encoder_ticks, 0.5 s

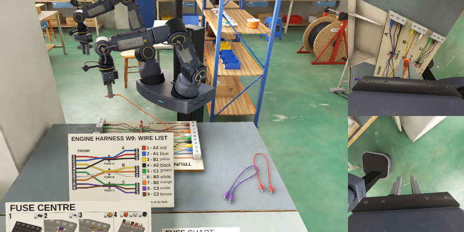R joints 16 2 -26 94 -15 71 -54, 304 -505 330, 0 0 -100, 26 -97 0, 23. L joints -5 40 25 71 -34 83 5, 536 104 326, -1 0 -100, -47 -88 0, 11. Torso joints 588. Base. Camera 1117 1070 878, -61 -59 -52, -69 72 0
2233,2068,1756,3120,1883,2856,1434,23,1992,2501,2327,2857,1665,2994,2108,11,588,0,0,2048

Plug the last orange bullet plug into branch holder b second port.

2234,2067,1756,3120,1883,2856,1433,23,1958,2724,2283,2681,1620,2930,2084,0,588,0,0,2048
